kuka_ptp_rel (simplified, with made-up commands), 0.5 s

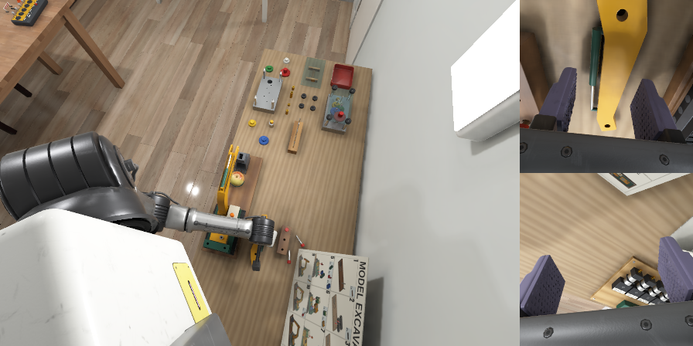R joints -57 2 0 142 0 -86 1, 60 -240 210, -2 -1 -100, 2 -100 1, 94. L joints -12 15 -36 97 4 -79 77, 236 123 40, 0 0 -100, -64 77 0, 55. Torso joints 614. Base. Head 61 69. Camera 187 49 937, 18 31 -93, 87 -49 0

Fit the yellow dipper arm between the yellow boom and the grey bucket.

R: PTP_REL {A1 -0.05, A2 0.01, A3 0.03, A4 0.00, A5 0.02, A6 0.03, A7 -0.01}
L: PTP_REL {A1 2.25, A2 -0.04, A3 1.07, A4 -6.12, A5 1.81, A6 4.14, A7 -2.00}
